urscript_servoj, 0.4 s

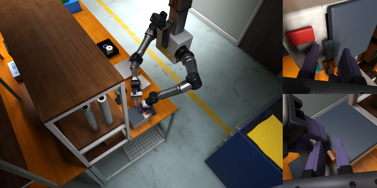R joints 68 -19 -59 50 -127 40 -5, 625 312 146, 42 78 -47, 88 -47 0, 20. L joints -55 129 34 97 -83 33 113, 612 368 125, 49 -14 -86, 82 -24 51, 38. Torso joints 300. Base. Camera 1070 987 1566, -32 -44 -84, -82 57 1
servoj([1.1782, -0.3335, -1.0342, 0.8789, -2.2229, 0.7042, -0.0837]) # right
rq_move(200) # right
servoj([-0.9578, 2.2525, 0.5944, 1.6899, -1.4438, 0.5706, 1.9710]) # left
rq_move(153) # left
set_torso([0.300])
set_base([0.000, 0.000, 0.0000])

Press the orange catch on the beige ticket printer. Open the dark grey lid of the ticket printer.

servoj([1.1523, -0.3204, -1.0490, 0.9261, -2.2623, 0.7069, -0.0421]) # right
servoj([-0.9851, 2.2761, 0.5909, 1.6585, -1.4259, 0.5455, 1.9593]) # left
